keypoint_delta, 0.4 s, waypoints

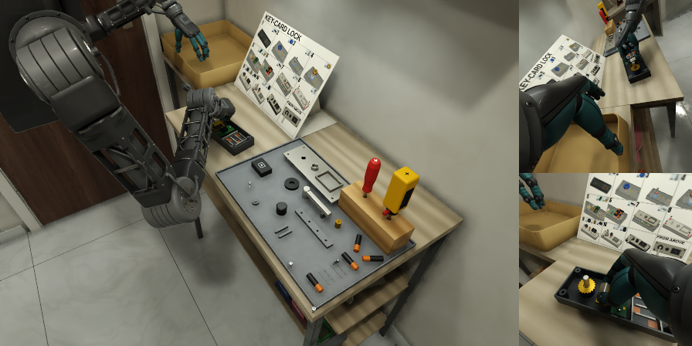R -152 733 992, -31 88 35, 76 1 65, 11, tips 15 29 124, 15 65 126, 7 45 63, -10 42 56. L -263 630 1256, 1 100 -1, -84 1 55, 96, tips 15 12 123, 21 -106 124, 4 -106 125, -13 -107 122. Base. Camera 783, 0 71 71, 100 1 0

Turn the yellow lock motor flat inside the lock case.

R517517480479467543462467529t500512497i502488497m500500500r500499500 L500500500 B500500500
